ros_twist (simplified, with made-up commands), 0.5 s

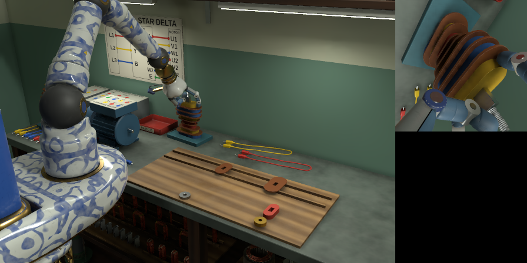R 665 101 144, 51 -1 -86, 86 0 51, 74, tips 0 28 103, 49 25 147, -47 22 147. Base. Camera -528 -857 693, 73 55 -39, 59 -81 -3

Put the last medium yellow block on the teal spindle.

twist: {linear: {x: 0.000, y: 0.000, z: 0.000}, angular: {x: 0.00, y: 0.00, z: 0.00}}
gripper: {position: 0.102}
thumb: {thumb_x: 0.000, thumb_y: 0.000, thumb_z: 0.000}
index: {index_x: 0.066, index_y: 0.028, index_z: -0.003}
middle: {middle_x: -0.070, middle_y: 0.031, middle_z: -0.003}
cmd_vel: {linear: {x: 0.000, y: 0.000}, angular: {z: 0.000}}
